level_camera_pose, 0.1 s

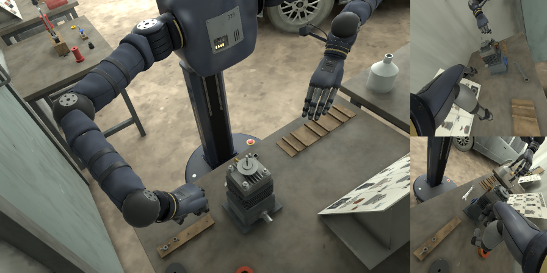R -151 707 382, 0 100 0, 66 -1 75, 11, tips 17 28 106, 17 66 108, 7 44 74, -10 41 66, -21 40 59. L 215 646 667, -14 98 -13, 49 18 85, 96, tips 15 14 122, 21 -109 123, 4 -109 124, -13 -109 121, -28 -107 100. Base. Camera 894, -12 74 66, 99 16 0
R462677345500600500566499575011t500500500i500500500m500500500r500500500l500500500 L554662417486598487549518585096t500500500i500500500m500500500r500500500l500500500 B500500500

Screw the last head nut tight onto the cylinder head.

R457680345500600501553499585012 Ll500500499
